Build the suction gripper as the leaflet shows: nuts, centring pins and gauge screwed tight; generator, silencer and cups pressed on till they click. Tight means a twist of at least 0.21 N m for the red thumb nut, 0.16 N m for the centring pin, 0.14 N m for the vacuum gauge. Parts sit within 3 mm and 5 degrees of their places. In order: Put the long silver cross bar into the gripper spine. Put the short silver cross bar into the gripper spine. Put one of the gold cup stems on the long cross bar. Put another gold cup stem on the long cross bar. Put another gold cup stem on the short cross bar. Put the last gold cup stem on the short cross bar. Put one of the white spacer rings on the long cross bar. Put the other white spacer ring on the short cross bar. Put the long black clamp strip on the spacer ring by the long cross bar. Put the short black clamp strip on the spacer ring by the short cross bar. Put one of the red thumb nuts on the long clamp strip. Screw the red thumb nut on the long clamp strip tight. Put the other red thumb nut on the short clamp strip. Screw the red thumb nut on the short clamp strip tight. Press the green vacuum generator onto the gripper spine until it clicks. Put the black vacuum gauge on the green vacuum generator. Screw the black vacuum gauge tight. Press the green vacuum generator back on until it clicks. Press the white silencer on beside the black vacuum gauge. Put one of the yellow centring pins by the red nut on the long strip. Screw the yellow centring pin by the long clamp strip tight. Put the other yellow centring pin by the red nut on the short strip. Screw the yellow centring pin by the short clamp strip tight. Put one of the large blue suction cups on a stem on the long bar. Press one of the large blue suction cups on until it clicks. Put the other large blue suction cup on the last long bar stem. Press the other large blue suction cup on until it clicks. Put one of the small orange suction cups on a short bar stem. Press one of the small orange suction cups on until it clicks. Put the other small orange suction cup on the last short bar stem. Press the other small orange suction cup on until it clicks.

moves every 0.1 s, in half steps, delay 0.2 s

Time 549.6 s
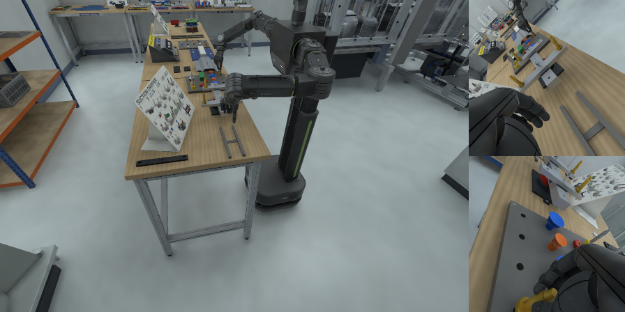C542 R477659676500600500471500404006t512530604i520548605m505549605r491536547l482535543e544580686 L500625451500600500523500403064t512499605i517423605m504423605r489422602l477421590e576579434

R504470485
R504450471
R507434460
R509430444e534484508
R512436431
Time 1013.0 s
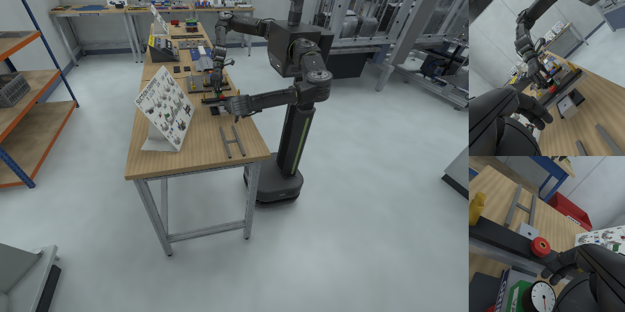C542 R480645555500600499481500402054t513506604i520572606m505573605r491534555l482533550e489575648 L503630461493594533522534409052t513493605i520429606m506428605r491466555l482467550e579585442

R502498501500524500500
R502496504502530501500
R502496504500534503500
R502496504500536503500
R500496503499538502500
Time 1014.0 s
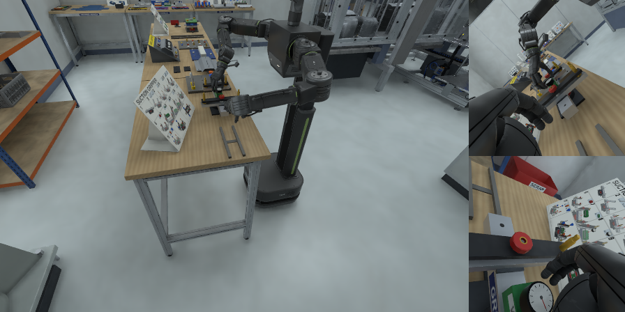C542 R480644555500600500440500420054t513506604i520572606m505573605r491534555l482533550e488580647 L503630461493594533522534409052t513493605i520429606m506428605r491466555l482467550e579586442

R501498506500538500500
R501498506500538500500
R501498506499538502500
R500500507499538502500
R501502508502536501500e492492471
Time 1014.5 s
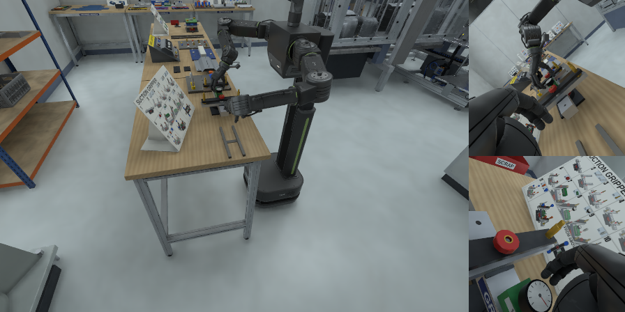C542 R480644556500600500420500440054t513506604i520572606m505573605r491534555l482533550e487582643 L503630461492594533522534409052t513493605i520429606m506428605r491466555l482467550e579586442

R500502510502536501500e492478467 Le493492500
R499502512502536501500e492466464
R497512520500538500500e494472471
R495518526500536500500e497478478
R494528528500528500500e498482483
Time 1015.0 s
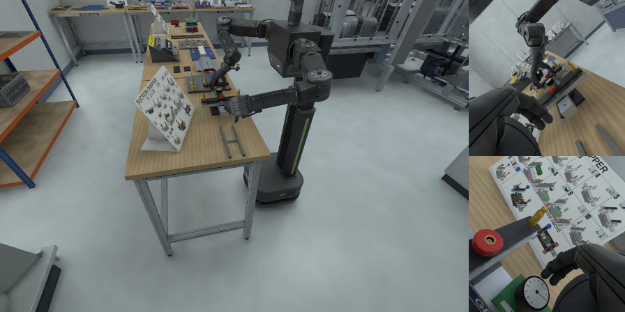C542 R480645557500600500407500465054t513506604i520572606m505573605r491534555l482533550e486579637 L503631461493594533522534409052t513493605i520429606m506428605r491466555l482467550e579585442

R499534522e498484483
R499530514e499486482
R501526508e499490482
R502516504
hold
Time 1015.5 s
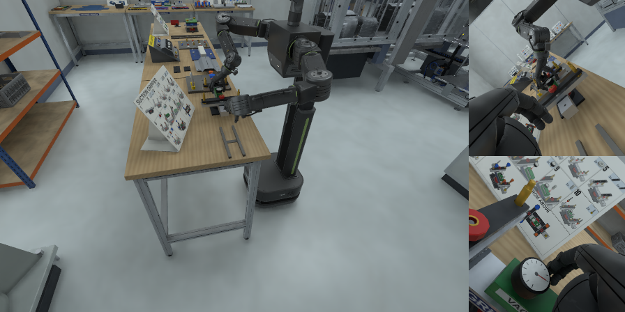C542 R479652561500600500403500476054t513506604i520572606m505573605r491534555l482533550e485575634 L503631461493594533522534409052t513493605i520429606m506428605r491466555l482467550e579585442

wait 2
Rt500504500i500498500m500497500
R500498503t500506500i500496500m500495500
Ri500496500
Rt499505500i500495500m500495500
Rt499504500i500495500m500495500
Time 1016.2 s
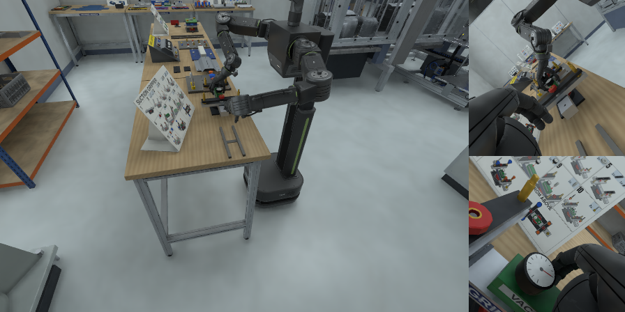C542 R479653561500600500403500476047t513509604i520570606m505569605r491534555l482533550e485575633 L503630461493594533522534409052t513493605i520429606m506428605r491466555l482467550e579585442

Rt500504500i500495500
Rt500504500i500495500m500496500
Rt500504500i500494500m500496500
Rt500499500i500494500m500496500
Ri500494500m500496500
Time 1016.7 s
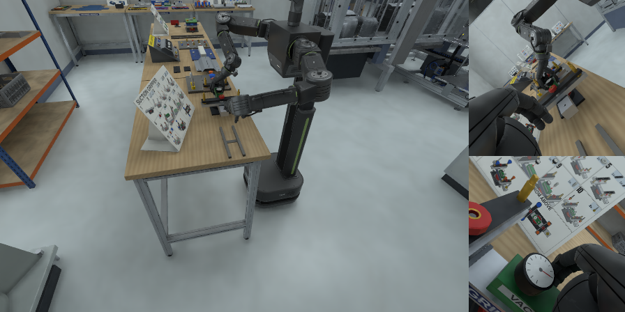C542 R479653561500600500403500476036t513514604i520563606m505563605r491534555l482533550e485575633 L503630461493594533522534409052t513493605i520429606m506428605r491466555l482467550e579585442

Rt500501500i500498499m500501500
Rt501515498i499494498m500496499r500500499
Rt502527493i498489497m500490497r500500497l501500498
Rt503534488i498484495m499486494
Rt503532489i498483495m499486495
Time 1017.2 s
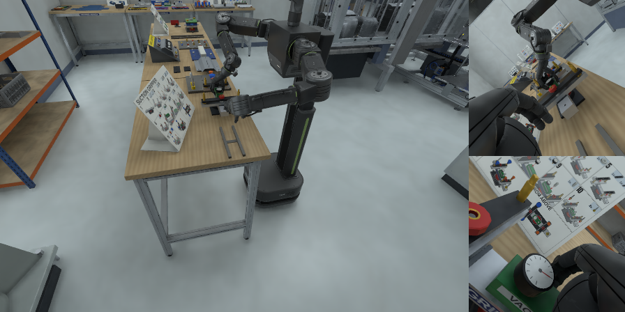C542 R479653561500600500403500476032t513515604i520560605m505560605r491534555l482533550e485575633 L503630461493594533522534409052t513493605i520429606m506428605r491466555l482467550e579585442

Ri498481494m499484494r500500498l500500498
Rt503532489r500500498
Rr500500498l500500498
hold
Rt503532488i499482495m500485495r500500498l500501498
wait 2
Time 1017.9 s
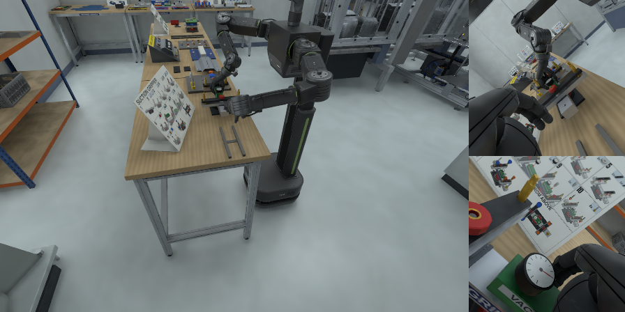C542 R479653561500600500403500476030t512517604i520559605m505559605r492534550l482533545e485575633 L503630461493594533522534409052t513493605i520429606m506428605r491466555l482467550e579585442

R502502501r500501498l500501498
R502508501
R502514501
R500518503
R500516503
Rr500501499
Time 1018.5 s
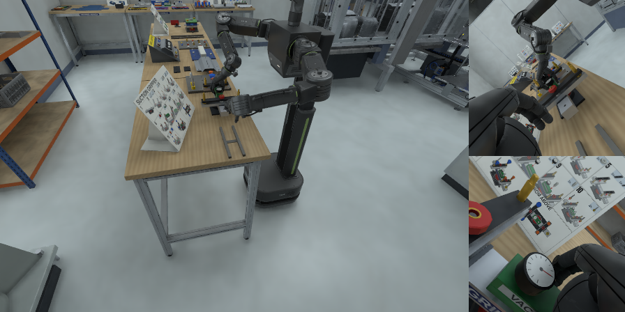C542 R479653561499600500403499476030t512517604i521559605m506559605r492535547l482535543e485576633 L503630461492594533522534409052t513493605i520429606m506428605r491466555l482467550e579585442

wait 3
R503512502
hold
R503514502
hold
hold
